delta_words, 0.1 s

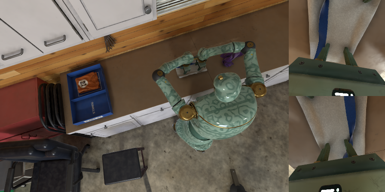R 341 1231 670, -1 100 1, -25 -1 97, 46. L 218 1231 641, -1 100 0, 24 0 -97, 46. Base. Camera 1246, -10 94 32, 99 11 0

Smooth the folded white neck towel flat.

R down 1 away 4 tipaway 0 open 2 L down 2 away 4 tipaway 0 open 3 B500500500
